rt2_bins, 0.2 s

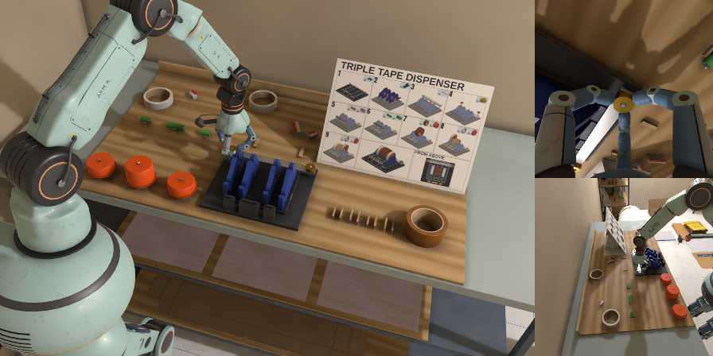R 457 -206 44, 0 1 -100, 100 5 0, 26, tips 0 -23 133, 19 11 133, -16 10 133. Base. Camera -607 -635 1035, 69 21 -69, 32 -95 3

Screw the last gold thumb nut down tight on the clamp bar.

0 128 128 128 127 128 44 228 128 134 126 122 124 125 131 126 125 128 128 128
